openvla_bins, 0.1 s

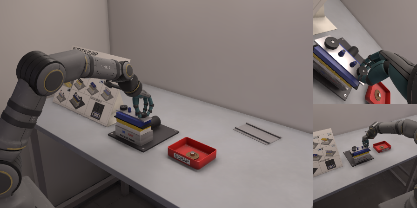R -52 36 1174, 0 92 39, 68 -28 68, 20, tips 9 24 104, 20 56 105, 3 58 105. Base. Camera 1459, 0 -92 -38

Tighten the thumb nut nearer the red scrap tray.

128 128 128 127 140 134 17 128 128 128 128 128 128 128 128 128 128 128 128
